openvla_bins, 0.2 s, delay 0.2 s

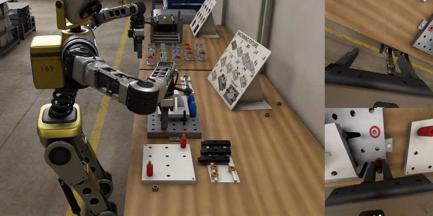R 8 57 1427, -2 91 41, 12 41 -91, 19. L -119 -270 1841, -2 91 41, 21 40 -89, 110. Base. Camera 690, 2 -91 -41

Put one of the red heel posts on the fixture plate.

128 128 128 128 128 128 0 128 128 128 128 128 128 255 128 128 128
